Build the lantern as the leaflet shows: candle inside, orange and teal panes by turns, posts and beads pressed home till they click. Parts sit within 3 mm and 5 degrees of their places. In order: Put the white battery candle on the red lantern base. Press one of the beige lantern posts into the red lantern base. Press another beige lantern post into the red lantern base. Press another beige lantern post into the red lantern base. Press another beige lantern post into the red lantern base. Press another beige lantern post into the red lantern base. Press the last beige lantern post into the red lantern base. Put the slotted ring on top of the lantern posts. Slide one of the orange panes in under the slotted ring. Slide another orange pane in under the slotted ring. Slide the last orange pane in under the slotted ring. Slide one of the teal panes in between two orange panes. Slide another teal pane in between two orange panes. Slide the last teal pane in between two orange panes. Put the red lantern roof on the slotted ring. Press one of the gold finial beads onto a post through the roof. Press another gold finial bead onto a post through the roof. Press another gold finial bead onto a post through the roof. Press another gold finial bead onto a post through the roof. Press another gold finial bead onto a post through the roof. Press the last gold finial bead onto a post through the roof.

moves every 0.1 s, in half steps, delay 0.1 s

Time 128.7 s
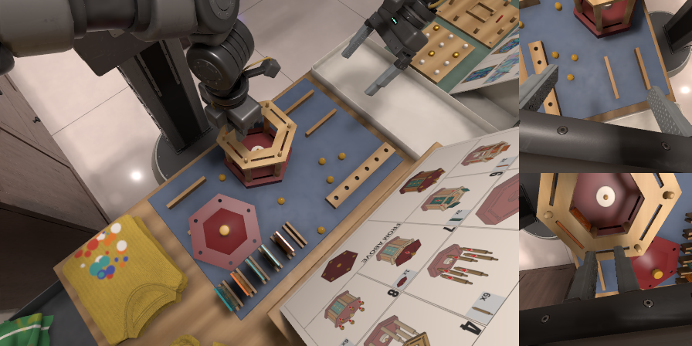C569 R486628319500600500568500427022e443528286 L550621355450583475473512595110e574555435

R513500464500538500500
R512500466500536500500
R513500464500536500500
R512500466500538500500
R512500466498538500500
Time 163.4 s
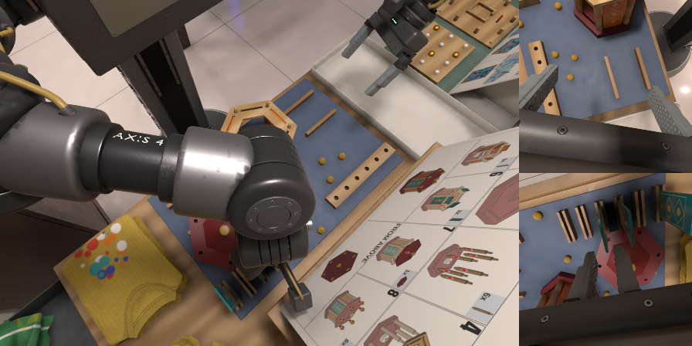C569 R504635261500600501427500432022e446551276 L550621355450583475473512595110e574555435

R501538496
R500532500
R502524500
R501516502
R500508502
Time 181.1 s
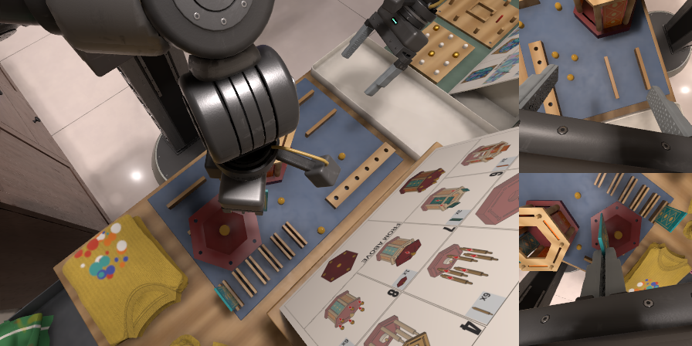C569 R496601283500600500501500400003e434519286 L550621355450583475473512595110e574555435

R516498543500462500500
R514500543500462500500
R516500543500462500500
R516500543500462500500
R517498541500462500500
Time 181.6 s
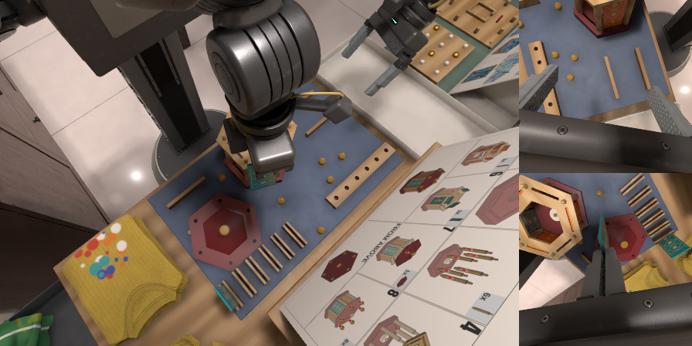C569 R501601294500600499536499407003e438517291 L550621355450583475473512595110e574555435

R516498543500462500500
R516500543500462500500
R516500543500462500500
R517500541502464499500
R519500542502462499500
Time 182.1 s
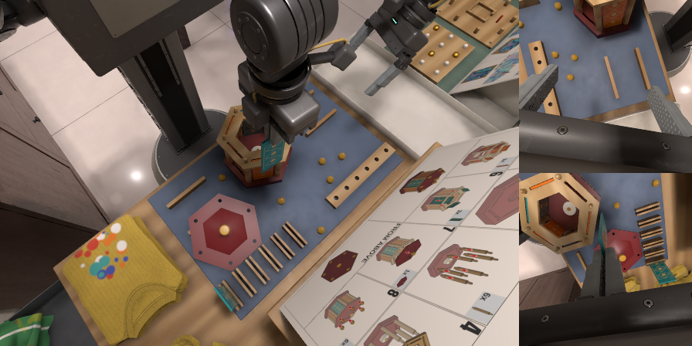C569 R506601306500600500566500425003e443515298 L550621355450583475473512595110e574555435

R517500541500462500500
R515498541498462500500e516488535
R514498543500462500500
R514500543500464500500
R513500538500466500500
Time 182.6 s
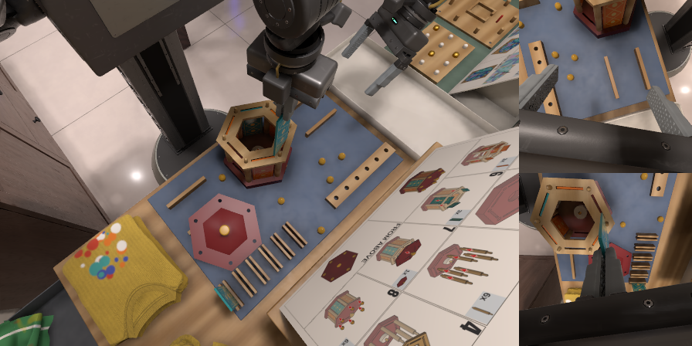C569 R510601317500600499588500453003e448514306 L550621355450583475473512595110e574555435

R512500534500470500500
R510508525500478500500
R508518516500484498500
R504526507
R500528502
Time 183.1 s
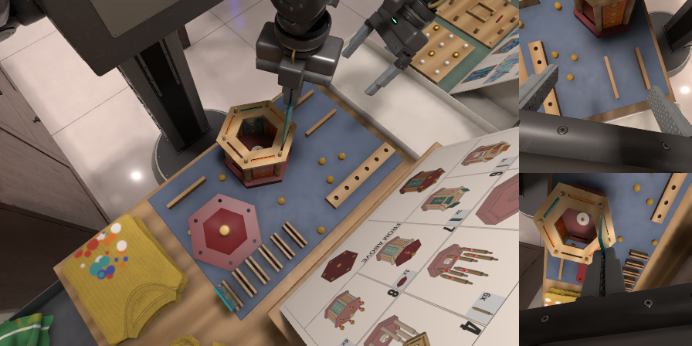C569 R513604323501600499595499470003e451515309 L550621355450583475473512595110e574555435

R498524500
R498516500
hold
hold
hold
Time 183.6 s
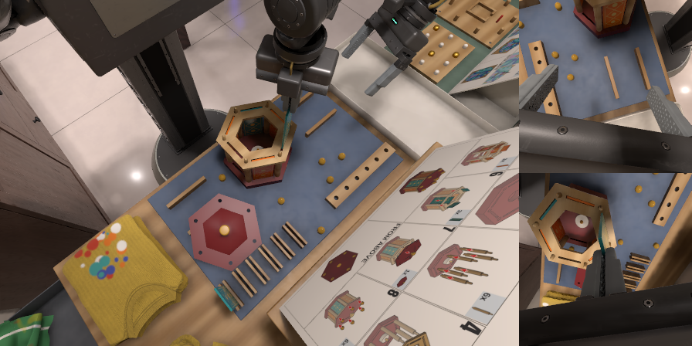C569 R512608323501600500595499470003e452517308 L550621355450583475473512595110e574555435

R499500498
R497502497
R497504497500500502500
hold
hold
R498500500
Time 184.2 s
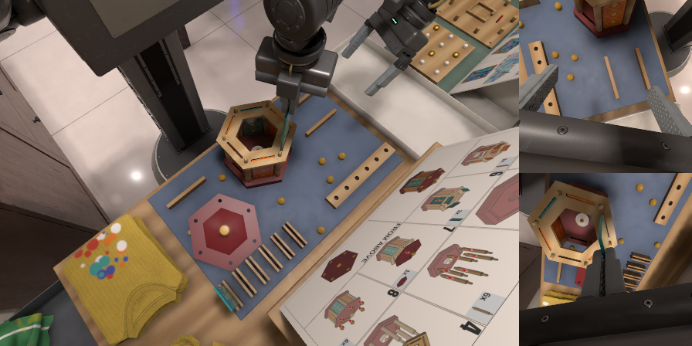C569 R512609323500600499595500470003e452517308 L550621355450583475473512595110e574555435

hold
hold
hold
R502498500
hold
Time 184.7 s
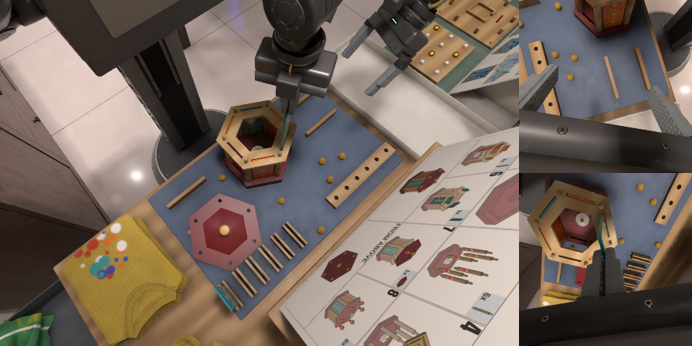C569 R512609323500600499595500470003e452517308 L550621355450583475473512595110e574555435

hold
hold
R500500498
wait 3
R500500502
hold
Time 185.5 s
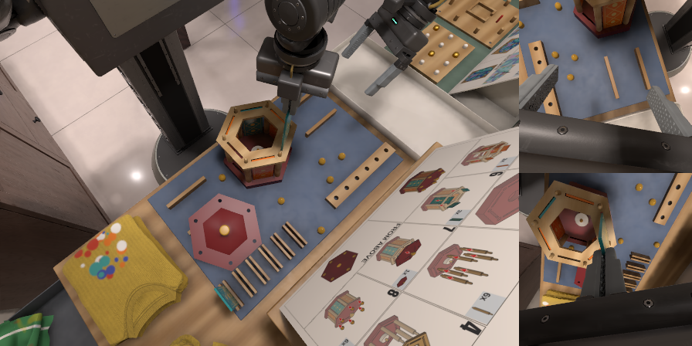C569 R512609323500600499595500470003e452517308 L550621355450583475473512595110e574555435

R500502502
R500504500
R500504500
R500504500
R498504500
R498506500
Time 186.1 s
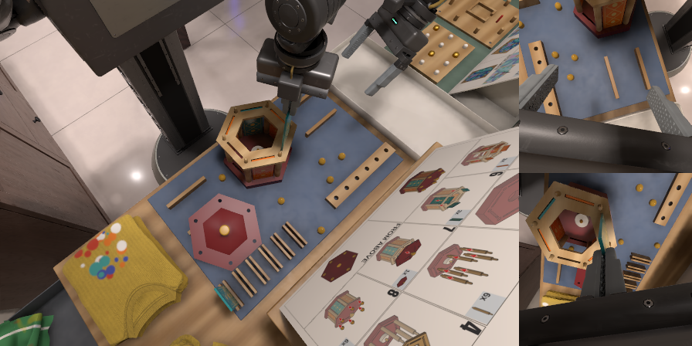C569 R512610323500600499595500470003e453518308 L550621355450583475473512595110e574555435

hold
hold
hold
R500502500
R500506500
R500514500e504502501
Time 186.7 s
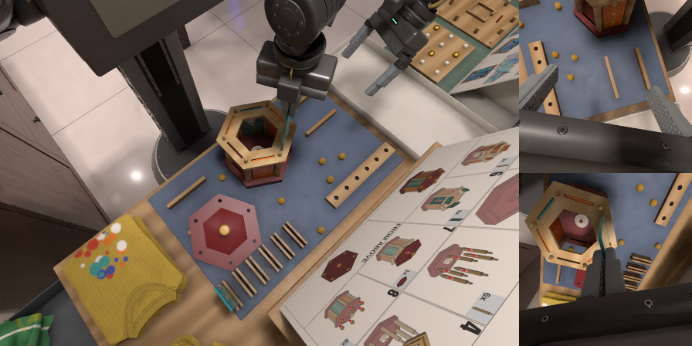C569 R512611323500600499595500470003e453519307 L550621355450583475473512595110e574555435

R500522500
R500528502
R498534501
R498536500
R498538500
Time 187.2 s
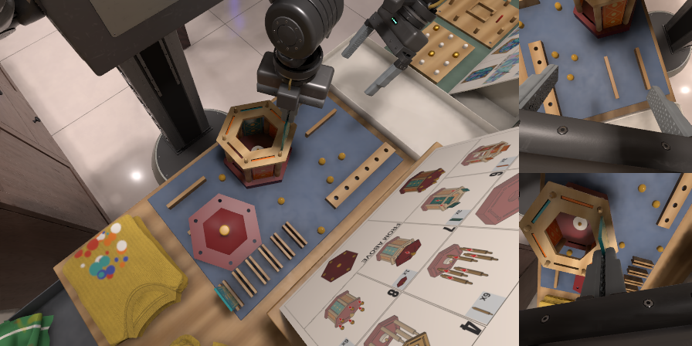C569 R512618323500600499595500470003e455523306 L550621355450583475473512595110e574555435

R500538500500498498500
R500536500
R500536498
R500536498
R500534498
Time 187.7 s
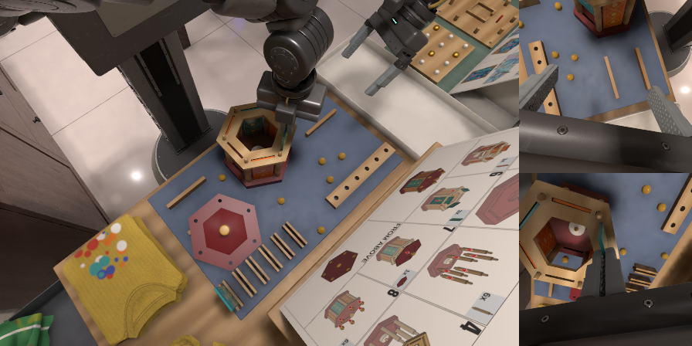C569 R512627323501600500596499471003e458528304 L550621355450583475473512595110e574555435

R500530498
R500528500
R500524500e506512501
R498520500
R498514500
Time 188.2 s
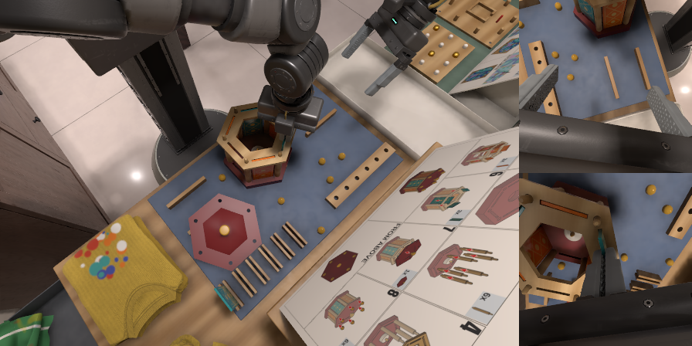C569 R512636322501600499596499471003e460534303 L550621355450583475473512595110e574555435

R500508500
R500504500
hold
hold
hold
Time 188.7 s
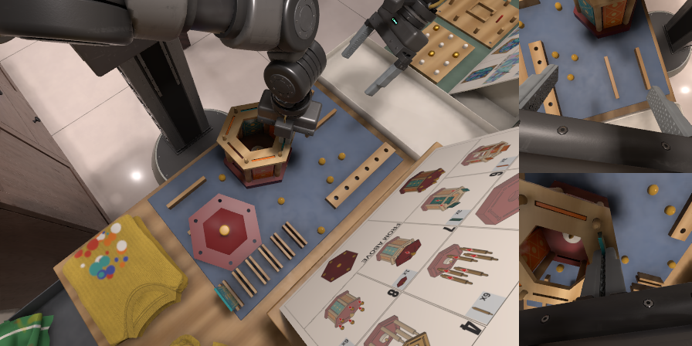C569 R512638323501600500596499471003e461535303 L550621355450583475473512595110e574555435

R498500501
R496500501
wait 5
R500502502
hold
R500504500
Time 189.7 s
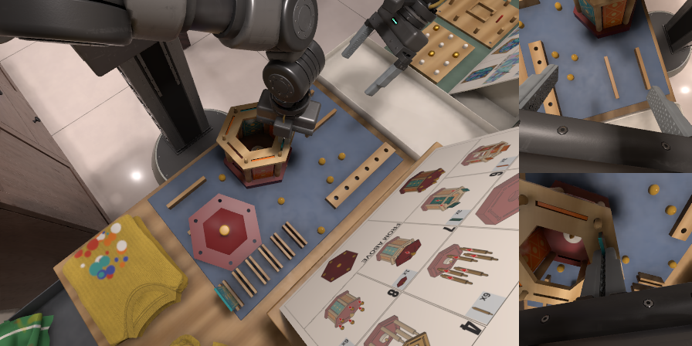C569 R512638323501600499596499471003e461535303 L550621355450583475473512595110e574555435

R498504500e502510492
R498506500
Re500514490
R500502502
R500500502
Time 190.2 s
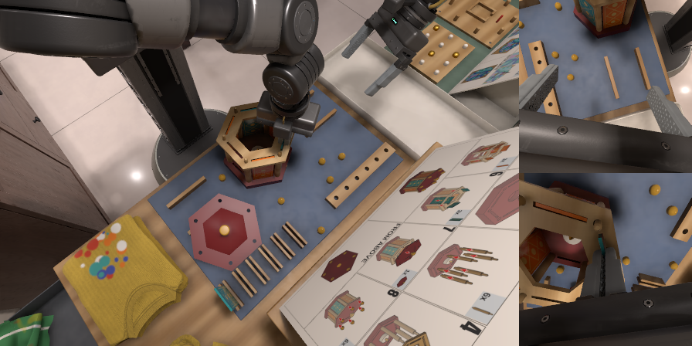C569 R512639323501600500596499471003e461538301 L550621355450583475473512595110e574555435

hold
hold
R498500500500500500519
hold
hold
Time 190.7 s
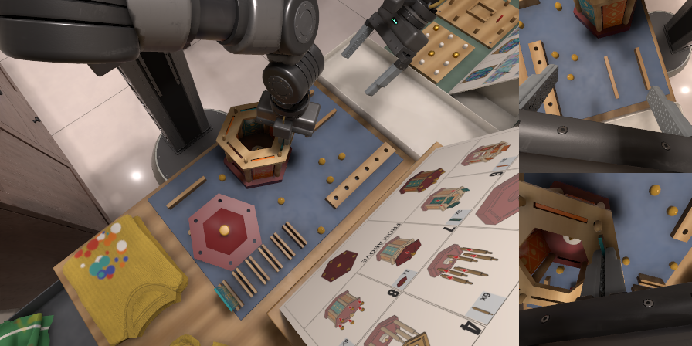C569 R512639323501600499596499471008e461538301 L550621355450583475473512595110e574555435

hold
hold
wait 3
R500492500
R500484500
R498468500
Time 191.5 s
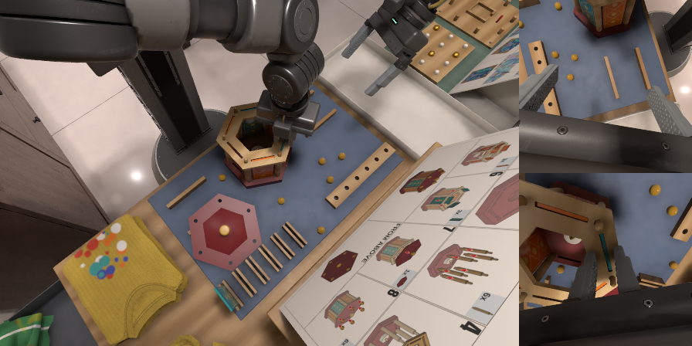C569 R512638323501600499596499471022e461537301 L550621355450583475473512595110e574555435

R496458499500502500500
R494456490500510500500
R491466479502518500500
R484482465502528500500
R478496456500534500500
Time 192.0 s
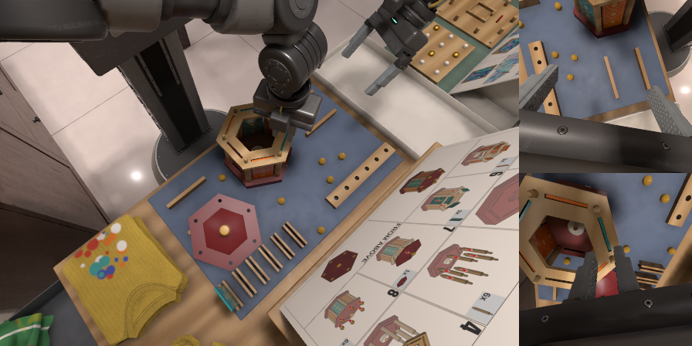C569 R510629319501600500591499458022e456531298 L550621355450583475473512595110e574555435

R474500453500536500500
R474500453500538500500
R475500457500538502500e476500470
R475500457500538502500
R477498458500538500500
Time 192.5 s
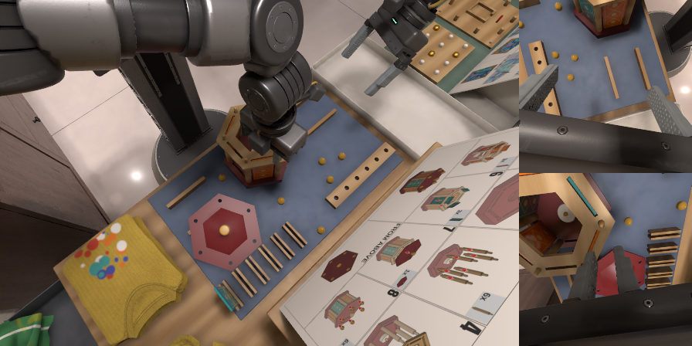C569 R504629307500600500574500432022e450532290 L550621355450583475473512595110e574555435

R476500455500538500500
R476500455502536500500
R476498453502538500500
R476498453500538500500
R476500453500538502500e472500479
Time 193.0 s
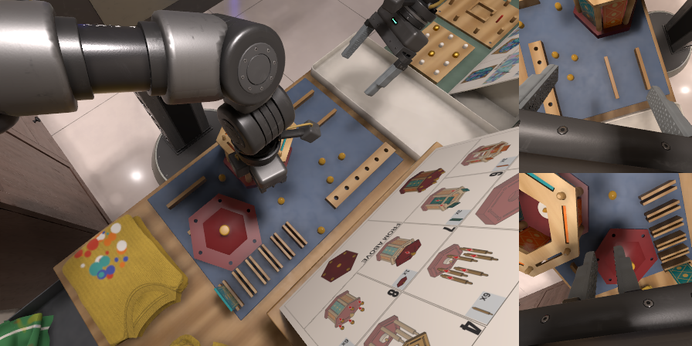C569 R497628294500600500542500409022e441534279 L550621355450583475473512595110e574555435

R474500455500538502500
R474500453500538500500
R474502453500536500500
R477502451500536500500
R478500454500538500500
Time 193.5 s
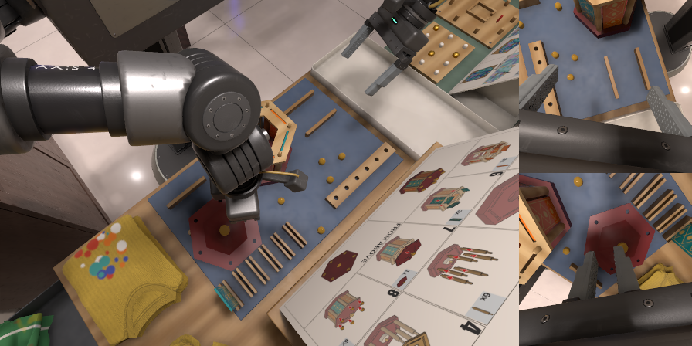C569 R490629281500600501509501400022e433536273 L550621355450583475473512595110e574555435

R478500456500538500500
R474500453498538501500
R472500452498538501500
R474500455500536500500e473502483
R474500455500536500500
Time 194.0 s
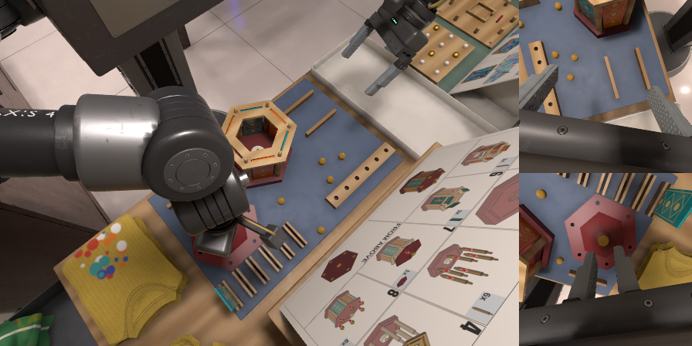C569 R484629269500600500473500404022e426538267 L550621355450583475473512595110e574555435

R474498455500538500500
R474500455500538500500
R476500453500538500500
R477500451500538500500
R478498454500536500500
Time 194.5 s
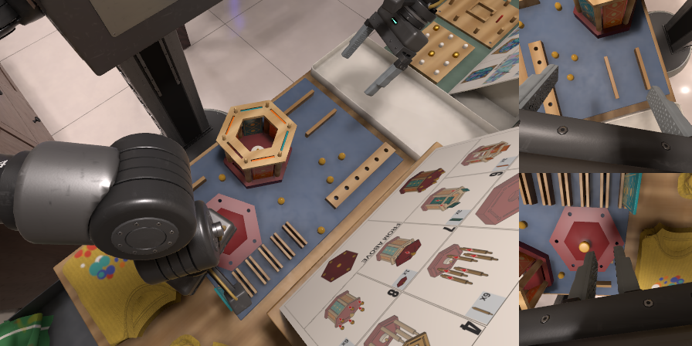C569 R478629257500600501444501417022e420540264 L550621355450583475473512595110e574555435

R484500455498534500500
R503506451498526500500
R524514450500514502500e540514512
R536522455
R536530463
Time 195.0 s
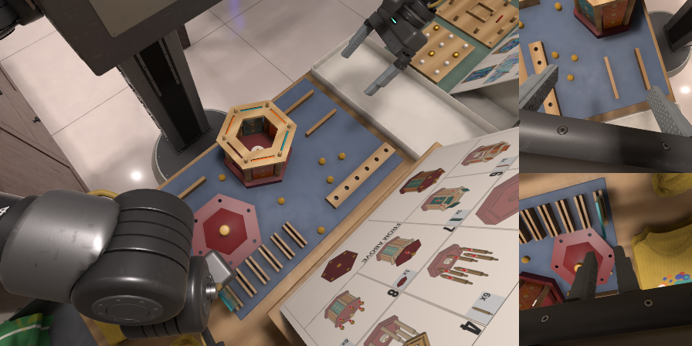C569 R479631243499600501427500432022e424544264 L550621355450583475473512595110e574555435

R522540478
R507544489
R499542496
R500534500
R501522502
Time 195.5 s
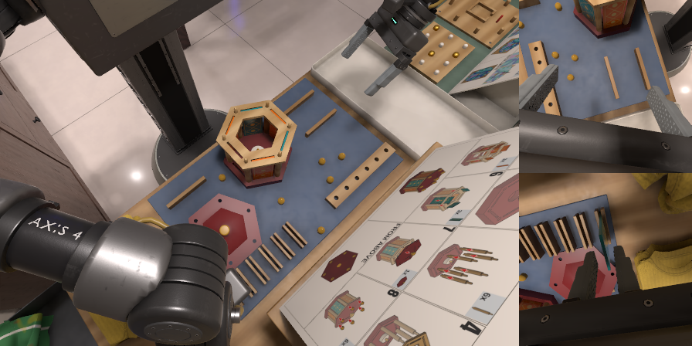C569 R482642240499600500427500432022e429552264 L550621355450583475473512595110e574555435

R500514502
hold
hold
hold
hold
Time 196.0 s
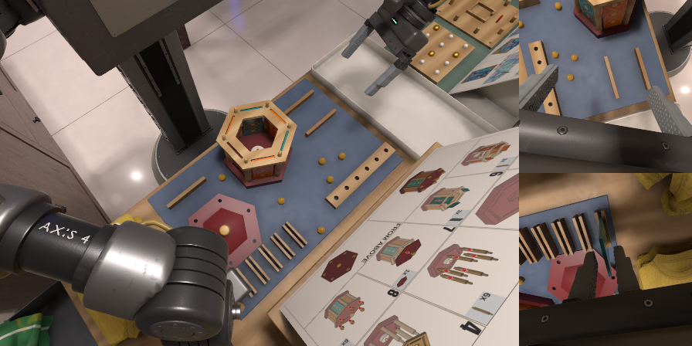C569 R482644240499600500427500432022e429553264 L550621355450583475473512595110e574555435

R502500500500500500478
hold
hold
hold
hold
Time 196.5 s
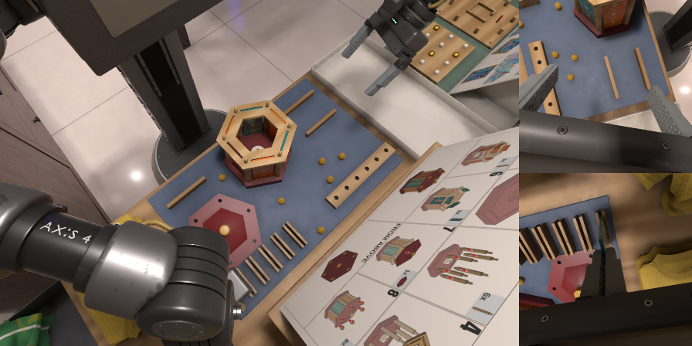C569 R482644240499600500427500432003e429554264 L550621355450583475473512595110e574555435

hold
R498490500
R498480500
R500464500
R500450502
R497434503e493454511
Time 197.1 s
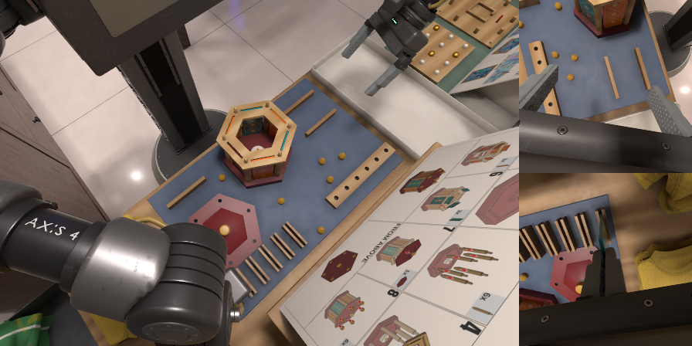C569 R482637240500600500427500432003e428549264 L550621355450583475473512595110e574555435

R492420506500498500500
R486416515500492500500
R477416525500486500500
R475414529500482500500e464436514
R475416529502480500500e468430523
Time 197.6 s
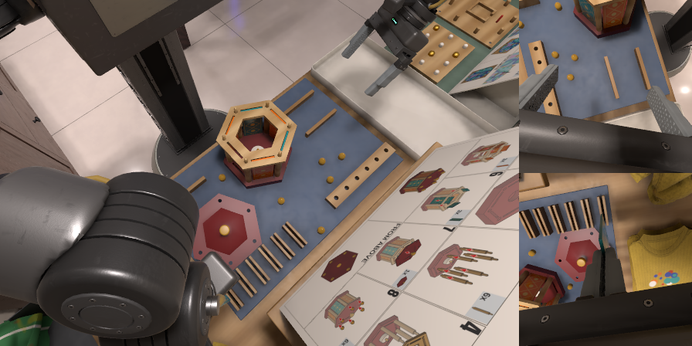C569 R478615245500600500433500425003e421534267 L550621355450583475473512595110e574555435

R476422529502480500500e473432528
R482436531500478500500
R491462529500472502500
R497482528500466502500
R503496530502462500500
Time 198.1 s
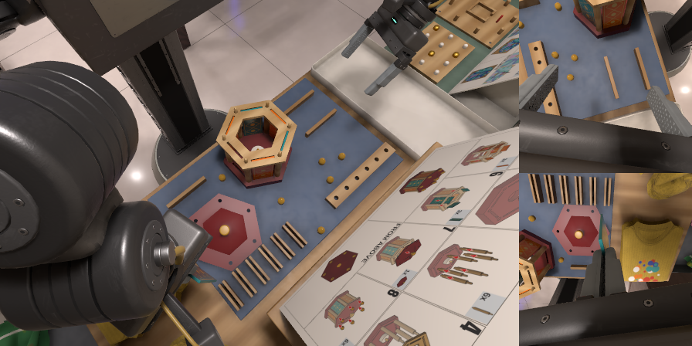C569 R474601253500600500453499411003e416522272 L550621355450583475473512595110e574555435

R507500531502460500500
R507500532500462500500e500486510
R504498534500462500500
R505498532500462500500
R505500530500462500500
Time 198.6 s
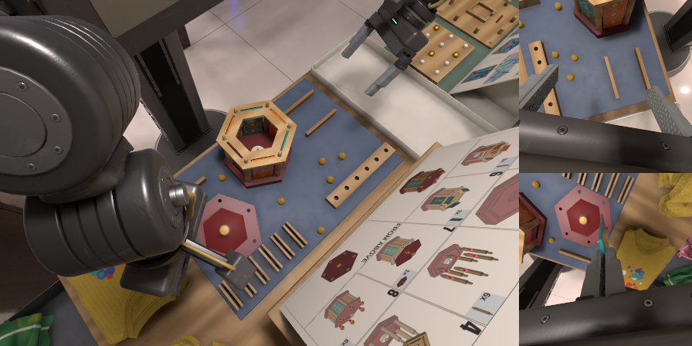C569 R476601261499600500488500401003e415518275 L550621355450583475473512595110e574555435

R506500528500462500500
R503500530500462498500
R503498532500462498500
R503498530500462500500
R503500530500462500500
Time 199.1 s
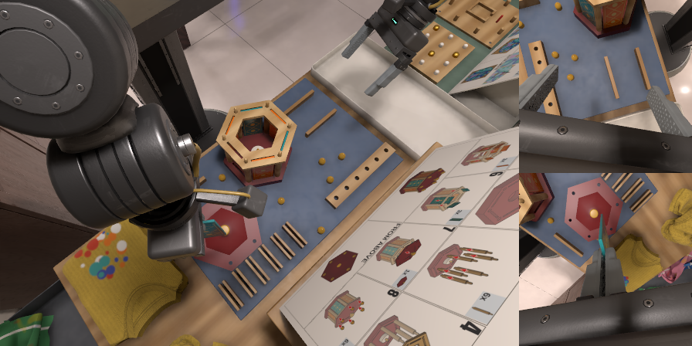C569 R477601269500600500520500402003e415517276 L550621355450583475473512595110e574555435

R503502530502462500500
R503500530502462500500
R503500530500462500500
R503500530500462500500
R503500532500462500500
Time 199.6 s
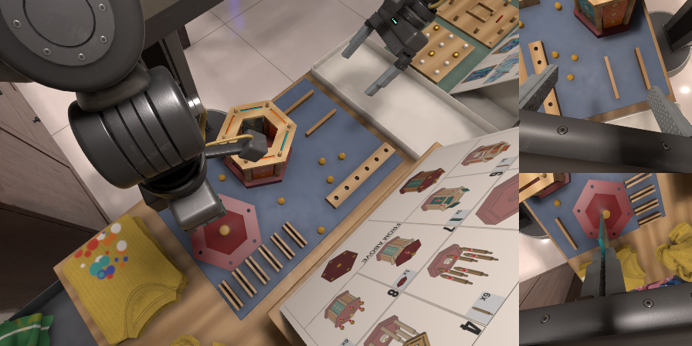C569 R478601277500600500556500417003e416515278 L550621355450583475473512595110e574555435

R505500530500462500500
R507500531500460500500
R507500531500462500500
R505500532500462500500e506486516
R502500533500462500500
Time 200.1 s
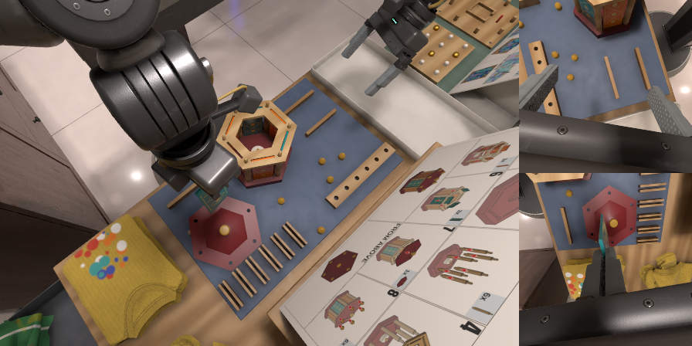C569 R480601286500600500582500443003e418512281 L550621355450583475473512595110e574555435

R502500533500462500500
R505498532500462500500
R505498530500462500500
R505500530500462500500
R503500530500462500500
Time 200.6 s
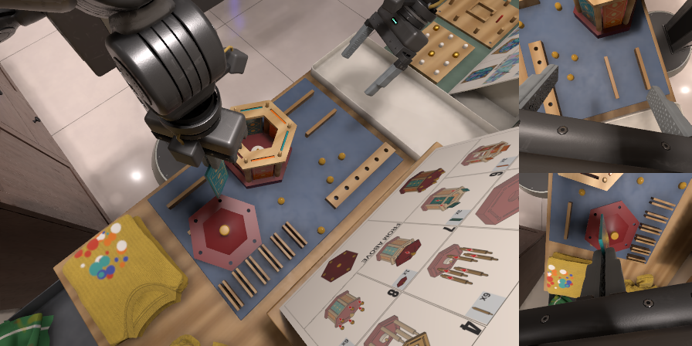C569 R481601294500600499597500475003e421510285 L550621355450583475473512595110e574555435

R503498532500462500500
R505498530500462498500
R505498530502462500500e508488516
R505498530500462500500
R505498532500462500500
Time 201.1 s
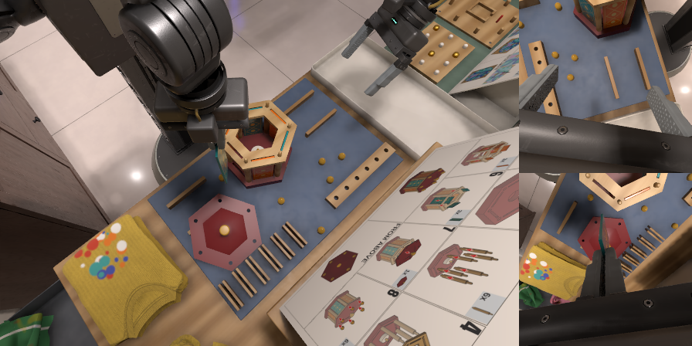C569 R482601302500600500599500511003e423507289 L550621355450583475473512595110e574555435

R505500532500460500500
R505500530500462500500
R503500530500462500500
R503500532500462500500
R503500532500462500500
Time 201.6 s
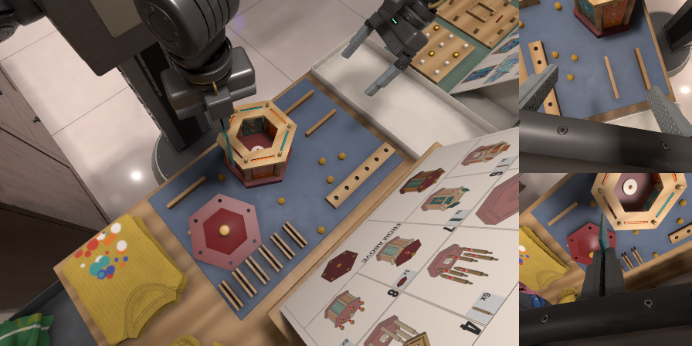C569 R483601311500600500589500546003e426506293 L550621355450583475473512595110e574555435

R503498530500466500500e506492518
R504500528502470500500
R502508519502476500500
R502518511500484498500
R501528504500492498500
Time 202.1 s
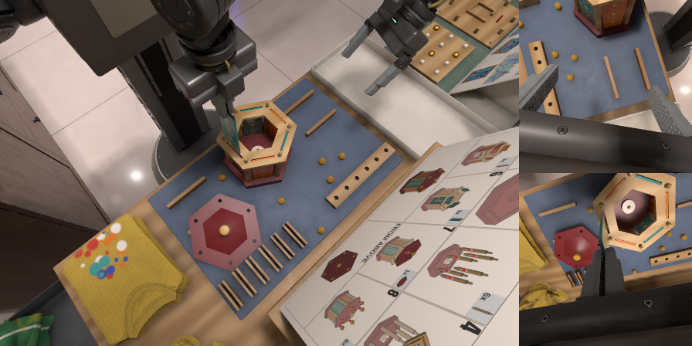C569 R484602317500600500575500566003e428505295 L550621355450583475473512595110e574555435

R502530500
R500524500
R500516500
hold
hold
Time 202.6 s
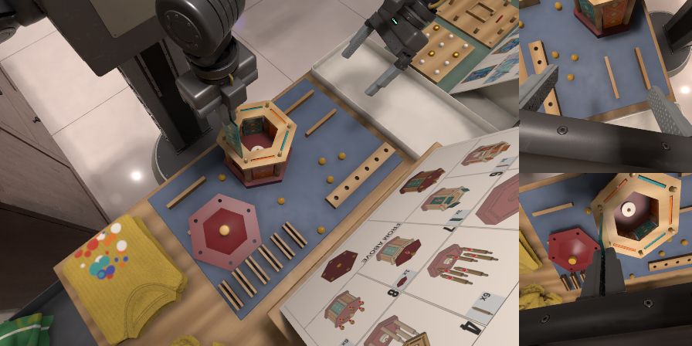C569 R484608317501600500574499567003e431509294 L550621355450583475473512595110e574555435

hold
R498500500
R498502500498500501500
hold
R500500500
hold
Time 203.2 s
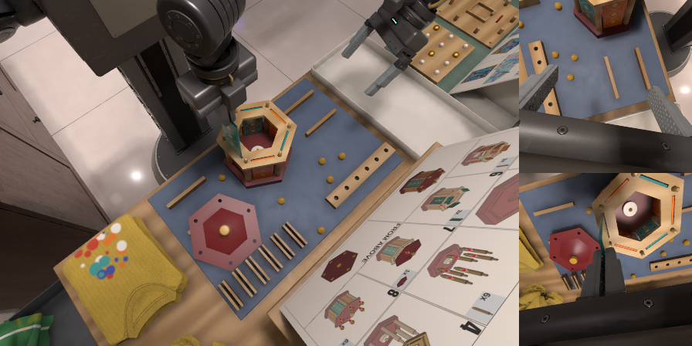C569 R484608317500600499574500567003e431509294 L550621355450583475473512595110e574555435

hold
R500500500
R501498502
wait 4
R498502500
hold
